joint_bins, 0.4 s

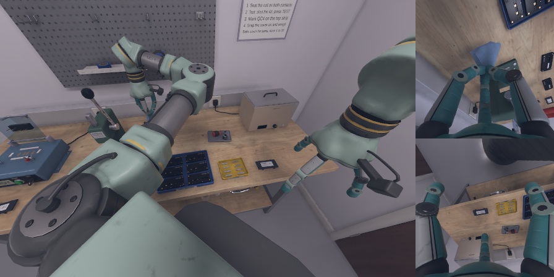R joints 106 24 -79 117 -112 122 144, 378 -62 297, 0 0 -100, 0 100 0, 142, tips 0 -82 147, 71 41 147, -71 41 147. L joints 95 7 81 93 -54 -121 -12, 382 569 224, -1 0 -100, -68 -73 0, 0, tips 0 8 146, 5 -2 147, -8 -5 147. Torso joints 460. Camera 94 47 597, 58 39 -72, 56 -83 0

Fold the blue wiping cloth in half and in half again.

129 128 128 127 129 129 127 255 128 128 128 128 128 128 128 128 128 107 105 125 130 139 132 113 19 128 128 128 128 128 128 128 128 128 126
